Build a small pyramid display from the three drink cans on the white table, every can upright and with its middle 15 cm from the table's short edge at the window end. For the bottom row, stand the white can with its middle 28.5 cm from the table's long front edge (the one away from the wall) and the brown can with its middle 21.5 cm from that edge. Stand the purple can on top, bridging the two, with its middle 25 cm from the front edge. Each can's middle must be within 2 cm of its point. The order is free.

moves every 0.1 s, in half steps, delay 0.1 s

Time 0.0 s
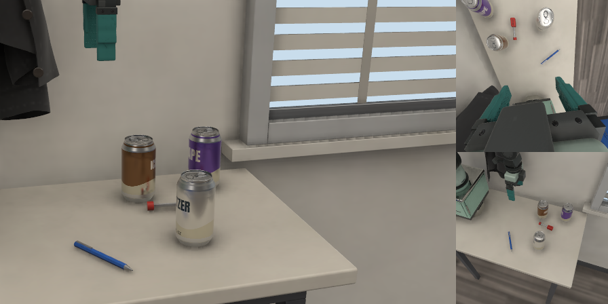C519 R451565557500600500535500406094e387461536

hold
R501502498
R507506498497494500500
R515514497494486501500
R528524494493478502500
R538536492491468505500e560522503
R546548491489460507500e575530497
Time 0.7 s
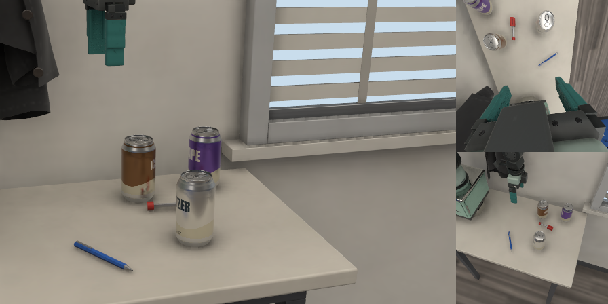C519 R456569556499600495547497412094e396464538

R552556491491456505500e580536493
R559564491493452505500e587544488
R563568492496450507500e590554478
R563574495499448507500e591562468
R561574495503448505500e584566460
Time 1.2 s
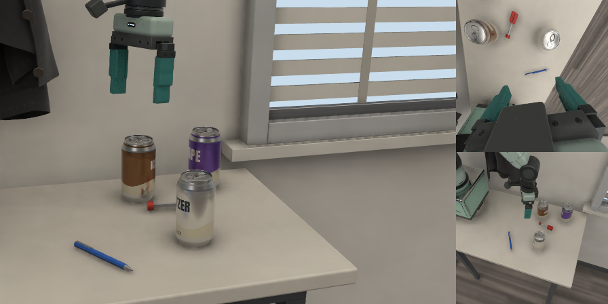C519 R471586554496599488581496441094e420477533

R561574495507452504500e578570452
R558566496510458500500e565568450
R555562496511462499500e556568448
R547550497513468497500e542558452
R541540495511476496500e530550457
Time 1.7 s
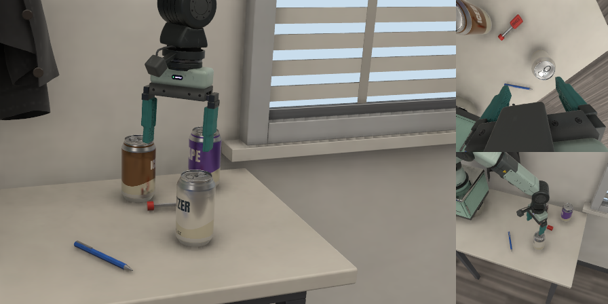C519 R487605553497600494598501480094e437496519

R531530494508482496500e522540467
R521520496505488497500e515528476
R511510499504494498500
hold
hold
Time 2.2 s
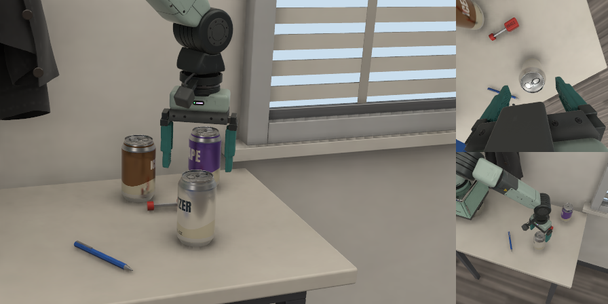C519 R494611551500600500600500492094e440503513

hold
hold
R514500501
R529500503
R530500504
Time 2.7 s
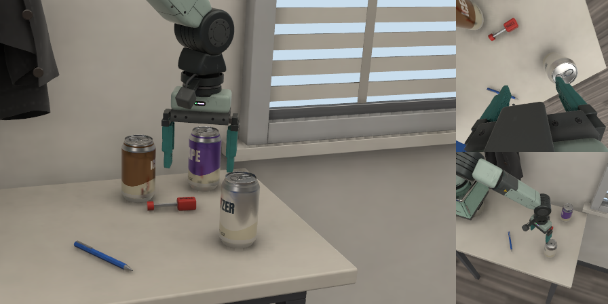C519 R496611552500600500600500492094e442505514

R527500502
R517502501
R509500502
R504500501
hold
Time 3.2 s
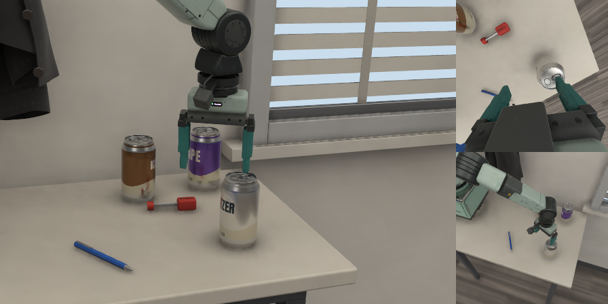C519 R501611552500600500600500492094e443507515

R500500500
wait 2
R511500499
R526500500
R538500500
R544500500
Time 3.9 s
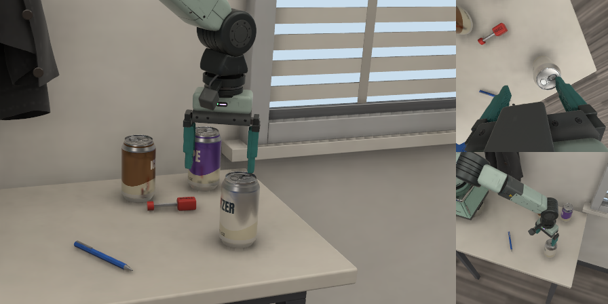C519 R505611552500600500600500492094e445511516

R536500501
R526500500
R516500500
hold
R503500500
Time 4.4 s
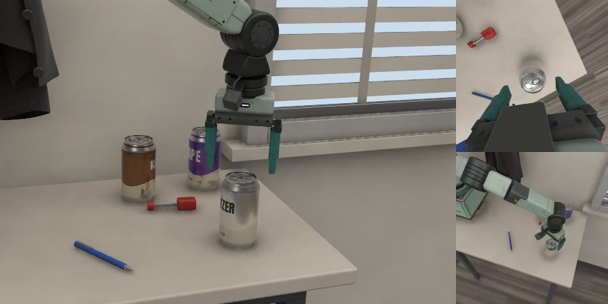C519 R512611552500600500600500492094e447516518

hold
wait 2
R500514500
R500532500
R500552500
R498566499
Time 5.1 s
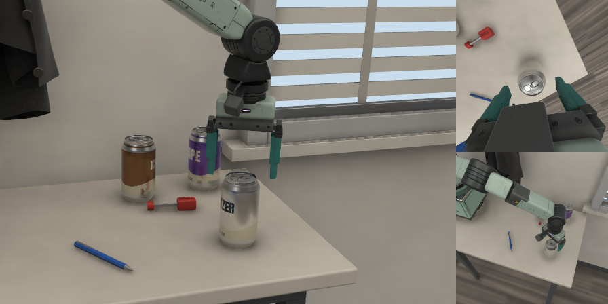C519 R512617552500600500600500492094e449519518

R497564500
R499552502
R502536501
R501524498
R501510498
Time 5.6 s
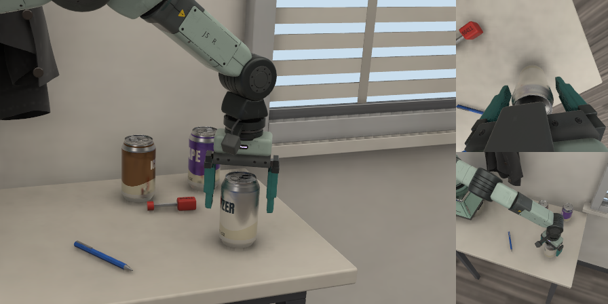C519 R512629552500600500600500492094e451527520

R500504500
hold
R499500502500500500460
R500500500500500500460
R500500500500500500460
R500500500500500500460
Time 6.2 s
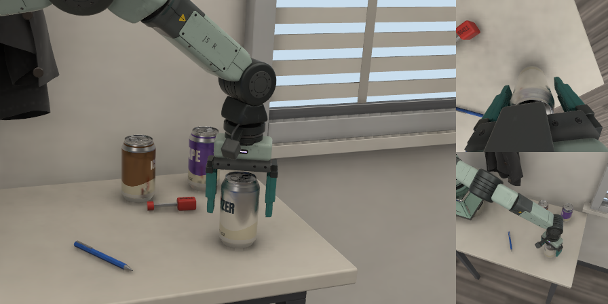C519 R512630552500600500600500492074e451527520

R500500500500500500460
R500500500500500500490
R500492500500500500490e499500494
R500480500500500500490
R500466500
